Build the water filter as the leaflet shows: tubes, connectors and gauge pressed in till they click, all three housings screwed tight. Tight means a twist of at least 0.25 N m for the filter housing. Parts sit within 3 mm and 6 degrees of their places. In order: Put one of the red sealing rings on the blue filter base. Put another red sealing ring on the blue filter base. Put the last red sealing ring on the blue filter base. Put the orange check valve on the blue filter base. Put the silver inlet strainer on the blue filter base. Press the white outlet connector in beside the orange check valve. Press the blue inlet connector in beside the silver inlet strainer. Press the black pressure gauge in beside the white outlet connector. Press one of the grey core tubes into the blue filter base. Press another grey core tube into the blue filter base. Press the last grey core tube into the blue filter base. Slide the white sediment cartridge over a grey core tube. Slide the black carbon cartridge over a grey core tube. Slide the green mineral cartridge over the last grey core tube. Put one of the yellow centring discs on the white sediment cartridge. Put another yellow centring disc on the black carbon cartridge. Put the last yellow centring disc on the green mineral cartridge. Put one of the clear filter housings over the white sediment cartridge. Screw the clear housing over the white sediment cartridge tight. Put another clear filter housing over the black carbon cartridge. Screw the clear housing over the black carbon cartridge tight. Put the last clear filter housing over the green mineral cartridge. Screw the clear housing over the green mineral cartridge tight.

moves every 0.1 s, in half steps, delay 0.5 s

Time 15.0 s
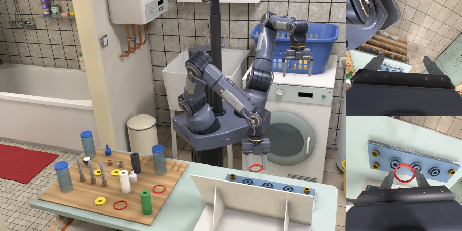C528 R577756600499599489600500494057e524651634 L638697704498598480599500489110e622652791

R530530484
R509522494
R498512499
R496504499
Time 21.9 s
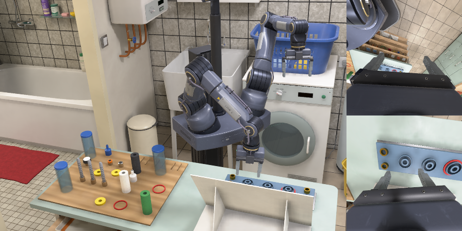C528 R559760599493600501598507482076e515650633 L638697704498598480599500489110e622652791

R390502503500504500500e445494528
R390504499500506500500
R391504497500506500500
R393502491498504499500
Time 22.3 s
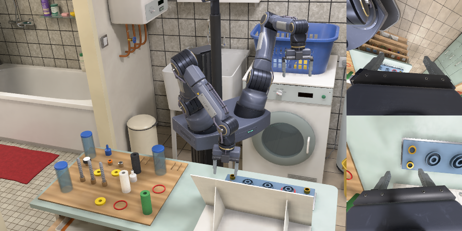C528 R536760603494600501597506478076e501645640 L638697704498598480599500489110e622652791

R392502488498504499500
R392502485501504498500
R392500481499504497500
R394500479498504499500
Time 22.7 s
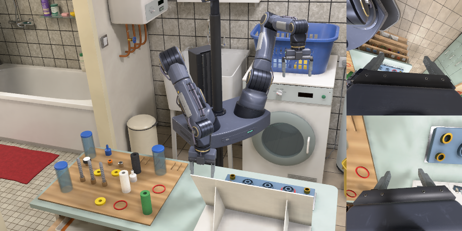C528 R509762603495600501596505474076e487643648 L637697704498598480599500489110e622652791

R394502479500504500500
R396504479500504500500
R396504479498506499500
R395502478
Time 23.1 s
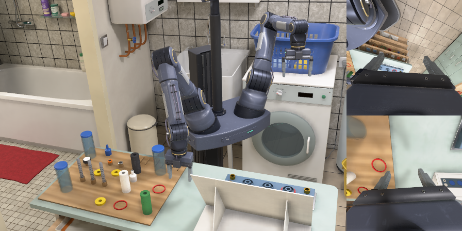C528 R485762600497600501596503471076e480644650 L637697704498598480599500489110e622652791

R393502477498504499500
R391502475498504499500
R399504476500504500500e456546483
R408514479500504500500
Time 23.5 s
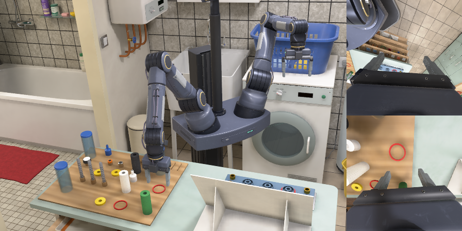C528 R462763595498600501595502468076e474649647 L637697704498598480599500489110e622652791

R423524485
R456526490497502501500
R486524496
R500514500
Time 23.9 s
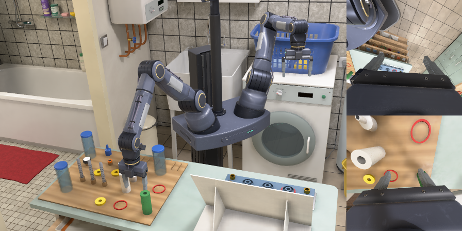C528 R438763589500600500594500465076e465658644 L637697704498598480599500489110e622652791

R502506501
hold
hold
hold
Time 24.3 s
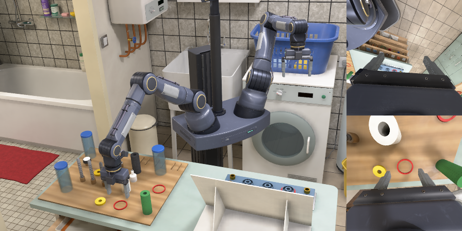C528 R424769586500600500593500463076e459666640 L637697704498598480599500489110e622652791

hold
hold
R503498502
hold
